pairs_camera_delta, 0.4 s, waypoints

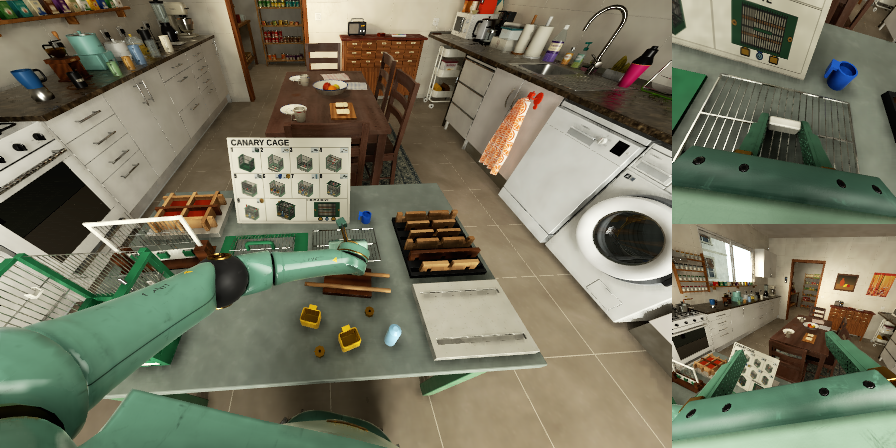R 257 -255 150, -44 -60 67, 84 -54 7, 110. L 31 63 758, -4 -11 99, 100 -3 3, 42. Base. Head 10 47. Camera 614, 0 -69 -73

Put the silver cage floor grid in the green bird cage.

R: position x=+0 y=+0 z=+1 rotation rx=-0.1 ry=+0.0 rz=+0.0 | L: position x=-1 y=-4 z=-5 rotation rx=+0.0 ry=+0.1 rz=-0.1 grip=-13 | base forward=+0 left=+0 turn_left=+0.0
